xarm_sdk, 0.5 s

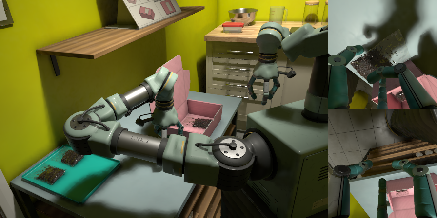R 384 -139 943, 0 1 -100, 1 100 1, 47, tips 0 -32 146, 27 16 146, -27 16 146. L 364 274 873, 6 4 -100, 78 62 7, 68, tips 0 -21 110, 46 -25 149, -45 -25 149. Base. Camera -357 476 1413, 85 -24 -48, -32 -94 -8
right.set_servo_cartesian([384.3, -138.8, 943.4, 179.7, 0.0, 179.6])
right.set_gripper_position(280)
right.move_thumb(0.0, -31.7, 146.2)
right.move_index(26.7, 15.6, 146.1)
right.move_middle(-27.5, 15.8, 146.4)
left.set_servo_cartesian([364.4, 274.3, 872.9, 175.9, 0.2, 128.3])
left.set_gripper_position(404)
left.move_thumb(0.0, -21.3, 110.2)
left.move_index(46.0, -25.2, 148.9)
left.move_middle(-45.3, -24.9, 149.3)
base.move(0.0, 0.0, 0.0)

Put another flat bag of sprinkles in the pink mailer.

right.set_servo_cartesian([384.3, -139.2, 943.4, 179.7, 0.0, 179.6])
right.set_gripper_position(279)
right.move_thumb(0.0, -32.2, 145.8)
right.move_index(26.7, 15.6, 145.9)
right.move_middle(-27.6, 15.7, 146.3)
left.set_servo_cartesian([362.9, 254.3, 939.6, 168.6, 0.0, 132.1])
left.set_gripper_position(316)
left.move_thumb(0.0, -21.2, 110.2)
left.move_index(39.9, -24.2, 148.9)
left.move_middle(-38.5, -23.8, 149.2)
base.move(0.0, 0.1, 0.0)
